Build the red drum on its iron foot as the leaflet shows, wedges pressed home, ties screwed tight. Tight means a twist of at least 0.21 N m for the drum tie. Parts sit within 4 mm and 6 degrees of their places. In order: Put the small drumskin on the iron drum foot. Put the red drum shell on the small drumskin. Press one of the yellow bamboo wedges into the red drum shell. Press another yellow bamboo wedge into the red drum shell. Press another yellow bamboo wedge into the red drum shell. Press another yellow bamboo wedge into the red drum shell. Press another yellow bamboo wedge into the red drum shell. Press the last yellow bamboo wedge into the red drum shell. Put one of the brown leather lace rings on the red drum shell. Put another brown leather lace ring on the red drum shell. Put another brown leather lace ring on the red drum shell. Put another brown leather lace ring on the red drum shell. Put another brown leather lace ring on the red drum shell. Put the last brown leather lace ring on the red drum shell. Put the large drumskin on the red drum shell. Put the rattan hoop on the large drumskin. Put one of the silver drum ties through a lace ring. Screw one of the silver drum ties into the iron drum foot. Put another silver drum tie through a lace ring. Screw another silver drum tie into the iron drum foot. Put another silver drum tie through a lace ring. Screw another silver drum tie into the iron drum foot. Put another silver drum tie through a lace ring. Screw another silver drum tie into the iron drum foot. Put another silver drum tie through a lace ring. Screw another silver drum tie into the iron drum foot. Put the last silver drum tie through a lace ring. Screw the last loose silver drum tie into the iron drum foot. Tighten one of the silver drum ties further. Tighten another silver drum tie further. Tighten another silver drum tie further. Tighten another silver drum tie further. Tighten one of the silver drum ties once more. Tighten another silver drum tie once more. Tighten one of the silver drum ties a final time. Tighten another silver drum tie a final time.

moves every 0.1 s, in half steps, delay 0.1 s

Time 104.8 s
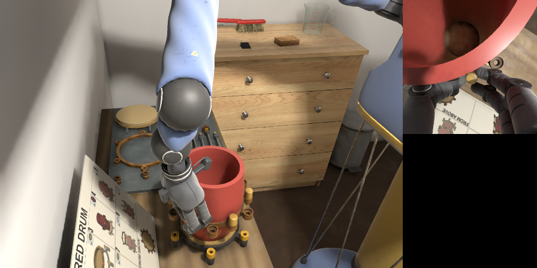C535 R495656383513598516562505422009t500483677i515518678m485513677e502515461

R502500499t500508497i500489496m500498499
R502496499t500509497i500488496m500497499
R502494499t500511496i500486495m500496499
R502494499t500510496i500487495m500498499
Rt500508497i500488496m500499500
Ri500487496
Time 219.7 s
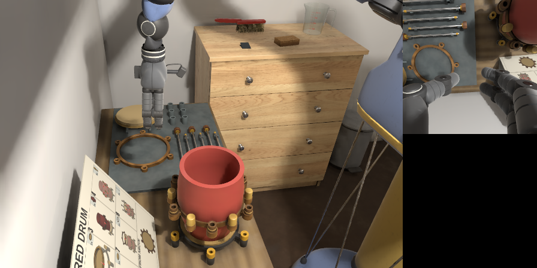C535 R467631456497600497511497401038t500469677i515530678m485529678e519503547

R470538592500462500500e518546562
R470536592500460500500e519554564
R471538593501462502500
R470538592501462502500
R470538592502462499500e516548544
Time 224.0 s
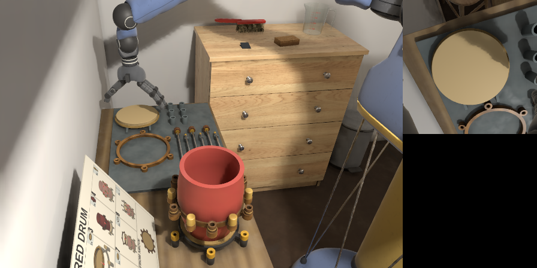C535 R437675546503600498598497483152t500382658i515616661m485617661e530543576

R503540501
R504538500503500501500
R504534500
R504522498
R504508498
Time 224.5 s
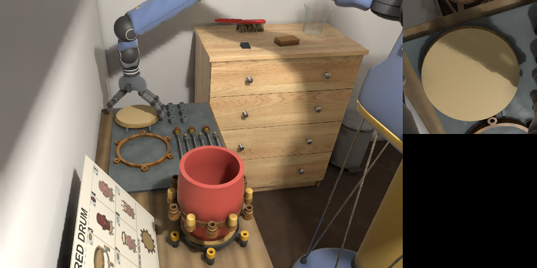C535 R437686546503600499598497483152t500384659i515615662m485616662e528548574

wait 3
R502496499
hold
hold
R504496500
hold
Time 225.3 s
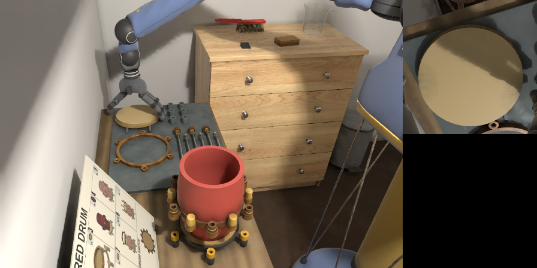C535 R437687546503600499598497483152t500384659i515615662m485616662e528548574

R502496499
hold
Rt500506505i500495503m500496502
Rt500514511i500487509m500488508
Rt500514511
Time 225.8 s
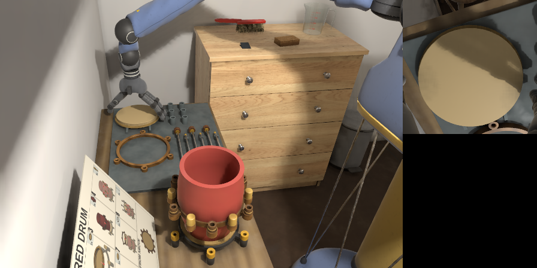C535 R437687547503600499598497483152t500387662i515613663m485614663e528548574

R504498498t500512509i500489508m500490507
Rt500506504i500495504m500494504
Ri500495504m500495504
Rt500501500i500499500m500495503
Rt500505502i500497501m500498500
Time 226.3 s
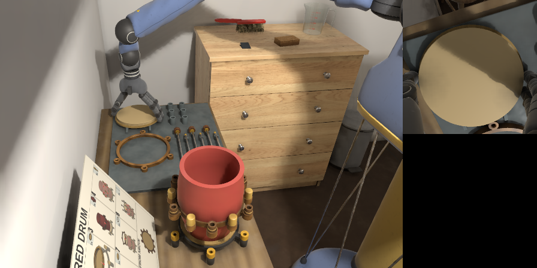C535 R437687547503600499598497483152t500399671i515601672m485601672e528548574

Rt500510504i500494502m500496501
R502496499t500514507i500491504m500494503
Rt500514507i500490505m500492504
hold
R504500498
Rt500512505i500491504
Rt500511505i500492504m500493503
R502502499t500510504i500492503m500494503
Rt500509504
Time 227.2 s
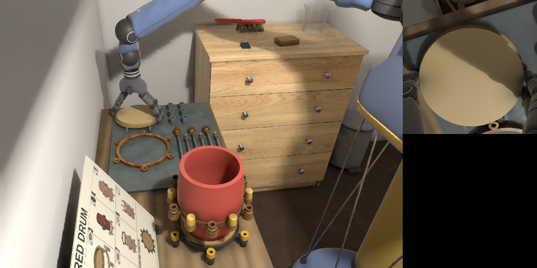C535 R437687547502600499598498483152t500401673i515600672m485601671e528548574

R504502500
Rt500511505i500491505m500492504
R504494498t500512506i500490505
R504482498t500513506m500492504
R502466499t500512505
R502452499t500510504i500492503m500494503
